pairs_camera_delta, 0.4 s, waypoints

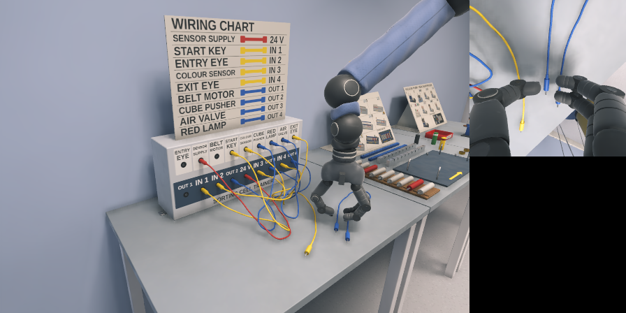R 303 173 815, 4 94 34, 93 9 -36, 23, tips 0 -23 159, 15 22 160, -15 23 160. Base. Camera 493, -1 -93 -36

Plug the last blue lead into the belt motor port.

position x=+4 y=+22 z=+17 rotation rx=-1.5 ry=+1.7 rz=-3.5 grip=-7 thumb thumb_x=+0 thumb_y=+2 thumb_z=+0 index index_x=+0 index_y=-4 index_z=+0 middle middle_x=+0 middle_y=-5 middle_z=+0 | base forward=+0 left=+0 turn_left=+0.0
